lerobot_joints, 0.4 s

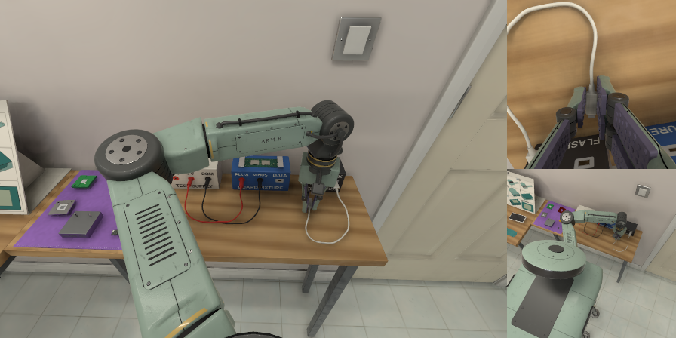R joints -38 101 84 113 -102 -91 -62, 648 -153 36, 0 0 -100, 24 97 0, 12. Torso joints 580. Base. Head 0 41. Camera 240 0 517, 75 0 -66, 0 -100 0
{"j1.pos": -37.8, "j2.pos": 100.9, "j3.pos": 84.4, "j4.pos": 113.0, "j5.pos": -102.2, "j6.pos": -90.6, "j7.pos": -61.8, "grip.pos": 10, "t1.pos": 579.8, "forward.pos": 0.0, "left.pos": 0.0, "turn_left.pos": 0.0, "pan.pos": 0.0, "tilt.pos": 41.3}

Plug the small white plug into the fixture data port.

{"j1.pos": -41.6, "j2.pos": 101.5, "j3.pos": 82.8, "j4.pos": 112.7, "j5.pos": -103.5, "j6.pos": -92.3, "j7.pos": -63.1, "grip.pos": 0, "t1.pos": 579.8, "forward.pos": 0.0, "left.pos": 0.1, "turn_left.pos": 0.0, "pan.pos": -0.1, "tilt.pos": 41.3}
